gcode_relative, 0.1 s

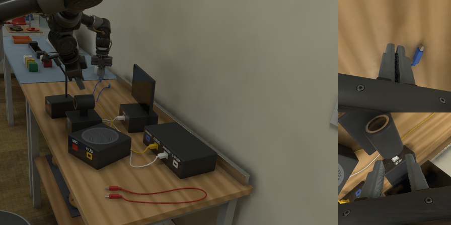R 425 -3 222, 30 48 -83, -8 88 47, 33. L 541 619 49, 0 -3 -100, 98 -19 1, 3. Base. Camera 413 -1244 635, 26 89 -38, 96 -24 12

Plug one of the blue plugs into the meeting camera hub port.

T1 G91 G1 X2.2 Y25.5 Z-2.0
T2 G91 G1 X-13.9 Y-14.9 Z15.6 A-2.5 B-0.6 C-3.4 S0.0
